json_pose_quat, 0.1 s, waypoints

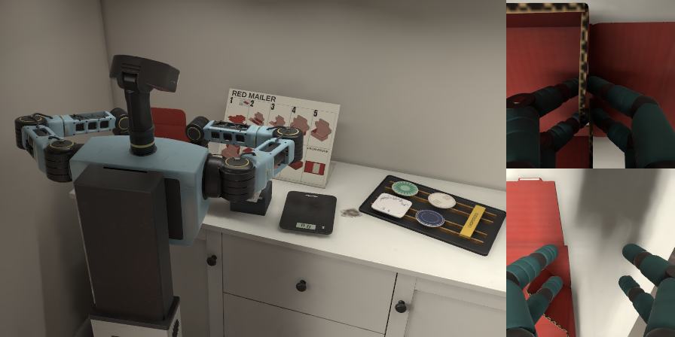R 406 -45 55, 0 0 -100, -100 -3 0, 60, tips 19 -38 131, 19 38 131, -19 38 131, -19 -38 131. L 498 254 19, 2 1 -100, -1 100 1, 0, tips 19 1 128, 19 -12 127, -19 -6 130, -19 6 130. Base. Camera -1089 -471 1056, 85 14 -51, 17 -99 1
{"right": {"position": [0.406, -0.045, 0.055], "rotation": [0.000, -0.718, 0.696, 0.001], "gripper": 0.060, "thumb": [0.019, -0.038, 0.131], "index": [0.019, 0.038, 0.131], "middle": [-0.019, 0.038, 0.131], "ring": [-0.019, -0.038, 0.131]}, "left": {"position": [0.498, 0.254, 0.019], "rotation": [0.010, -0.003, 1.000, 0.003], "gripper": 0.000, "thumb": [0.019, 0.001, 0.128], "index": [0.019, -0.012, 0.127], "middle": [-0.019, -0.006, 0.130], "ring": [-0.019, 0.006, 0.130]}, "base": [0.000, 0.000, 0.000]}

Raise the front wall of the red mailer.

{"right": {"position": [0.422, -0.033, 0.045], "rotation": [0.001, -0.713, 0.702, 0.002], "gripper": 0.059, "middle": [-0.019, 0.038, 0.132], "ring": [-0.019, -0.039, 0.132]}, "left": {"position": [0.497, 0.254, 0.010], "rotation": [0.003, -0.004, 1.000, 0.003], "thumb": [0.019, -0.011, 0.121], "index": [0.019, 0.002, 0.121], "middle": [-0.019, 0.023, 0.110], "ring": [-0.019, -0.024, 0.110]}}
